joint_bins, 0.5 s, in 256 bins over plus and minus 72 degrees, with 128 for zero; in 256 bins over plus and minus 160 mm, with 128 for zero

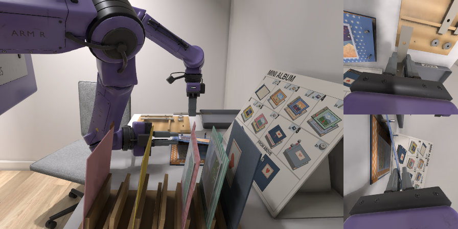R joints 94 -12 36 99 -25 118 2, 510 29 74, 99 4 -12, 11 25 96, 12. L joints 111 5 11 55 4 -67 9, 644 235 86, 0 0 -100, 29 96 0, 23. Torso joints 762. Base. Camera 342 -581 348, 25 92 -30, 97 -26 0

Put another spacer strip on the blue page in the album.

128 128 128 128 128 128 128 83 128 128 128 128 128 128 128 0 128 128 128 128
